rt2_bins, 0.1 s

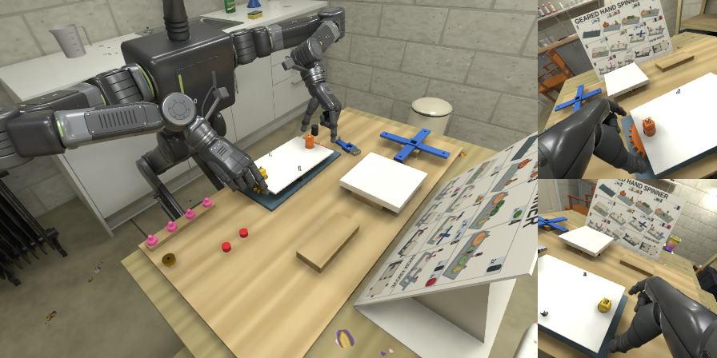R 453 -137 73, -1 32 -95, 100 2 0, 61, tips 15 -5 125, 15 99 125, 6 44 74, -10 41 65, -21 39 60. L 451 139 71, 0 -33 -94, -100 -1 0, 61, tips 15 5 125, 15 -98 125, 6 -44 74, -10 -40 66, -22 -39 59. Base. Camera 879 -467 519, -57 52 -64, 72 69 -8

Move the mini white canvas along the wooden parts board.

0 128 128 128 128 128 128 93 128 128 128 128 128 128 128 128 128 128 128 128 128 128 128 128 128 128 128 128 128 93 128 128 128 128 128 128 128 128 128 128 128 128 128 128 128 128 128 128
